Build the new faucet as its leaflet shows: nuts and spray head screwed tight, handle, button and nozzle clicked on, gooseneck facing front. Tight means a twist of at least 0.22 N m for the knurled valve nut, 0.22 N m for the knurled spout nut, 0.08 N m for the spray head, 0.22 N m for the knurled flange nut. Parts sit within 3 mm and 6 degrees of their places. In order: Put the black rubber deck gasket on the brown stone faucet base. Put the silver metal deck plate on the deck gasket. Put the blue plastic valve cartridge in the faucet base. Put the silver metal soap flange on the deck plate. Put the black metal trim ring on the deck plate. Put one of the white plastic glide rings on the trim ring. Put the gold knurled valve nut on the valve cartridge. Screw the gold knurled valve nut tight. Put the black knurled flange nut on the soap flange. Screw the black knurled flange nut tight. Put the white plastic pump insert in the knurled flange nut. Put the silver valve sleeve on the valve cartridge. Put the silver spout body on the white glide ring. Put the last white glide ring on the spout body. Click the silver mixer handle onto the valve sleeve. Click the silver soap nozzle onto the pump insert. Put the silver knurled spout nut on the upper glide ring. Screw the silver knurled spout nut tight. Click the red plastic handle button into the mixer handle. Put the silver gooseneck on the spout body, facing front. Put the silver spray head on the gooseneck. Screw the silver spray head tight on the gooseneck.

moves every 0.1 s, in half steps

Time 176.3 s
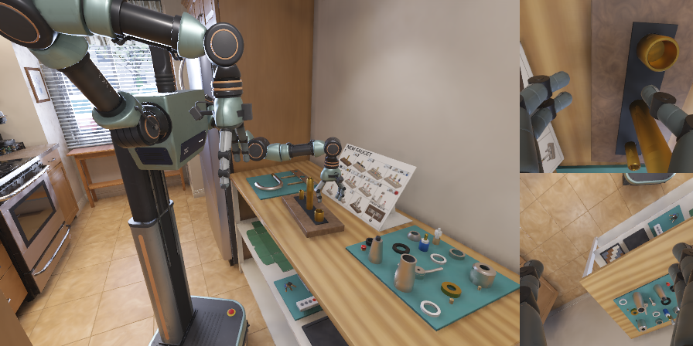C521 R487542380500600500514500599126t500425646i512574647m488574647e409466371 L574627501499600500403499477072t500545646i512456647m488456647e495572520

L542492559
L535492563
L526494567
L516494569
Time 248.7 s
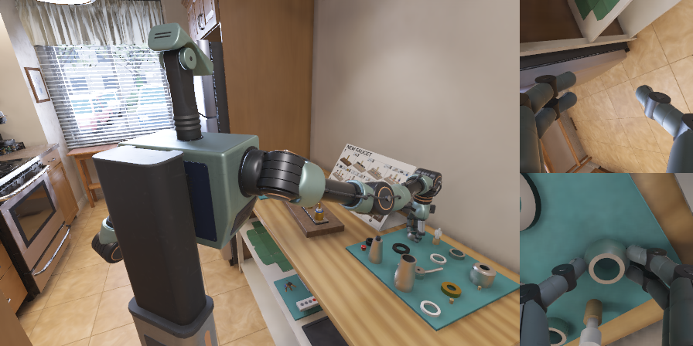C521 R647649459500600500525500597039t500471645i512528647m488527647e580584416 L423664533516572568478570432060t500539645i512462647m488462646e371624425

R499496498t500512497i500490498m500492498
R499490498
R498482496t500510498i500491498m500494499
R496476491t500504499i500495499m500499500
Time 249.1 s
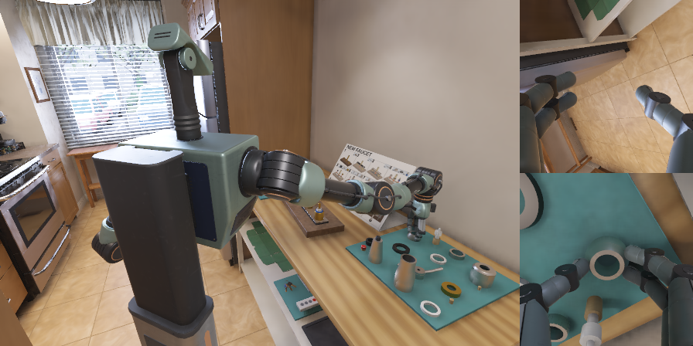C521 R647647459500600500525500597034t500474645i512526647m488524646e580584416 L423664533516572568478570432060t500539645i512462647m488462646e371624425

R493474483
R493474477498500501500t500502500i500496499m500498500
R493476473t500503500i500497500m500497500
R493476473500500500500
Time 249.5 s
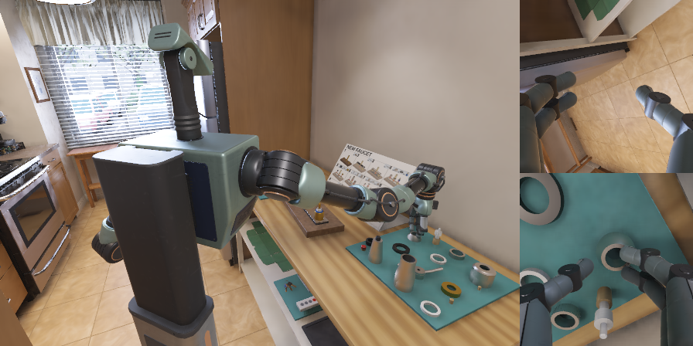C521 R646643456500600499524501597026t500478644i512521646m488523646e581587410 L423664533516572568478570432060t500539645i512462647m488462646e371624425

R498502505t500504500i500497500m500496500
Rt500505499i500496499m500496499
Rt500506499i500495499m500495499
Rt500506498i500494499m500495499
